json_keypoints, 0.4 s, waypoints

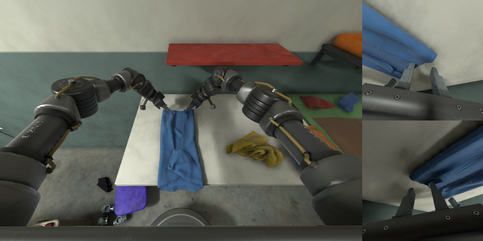R 723 -56 845, 20 49 -85, -90 43 3, 35. L 721 90 843, 21 -49 -85, 90 44 -3, 35. Base. Head 0 49. Camera 128 0 1392, 66 0 -75, 0 -100 0
{"right": {"points": [698.8, -114.7, 946.5, 747.7, -67.4, 843.9, 698.1, -43.9, 845.8]}, "left": {"points": [696.0, 149.0, 944.3, 745.9, 102.6, 841.7, 696.3, 78.1, 843.6]}, "base": [0.0, 0.0, 0.000], "head": [-0.002, 0.849]}

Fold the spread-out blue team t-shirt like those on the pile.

{"right": {"points": [699.4, -117.2, 921.7, 748.2, -69.8, 819.2, 698.6, -46.4, 821.1]}, "left": {"points": [696.6, 149.8, 921.7, 746.6, 103.4, 819.2, 696.9, 78.9, 821.0]}, "base": [-0.1, 0.0, 0.000]}
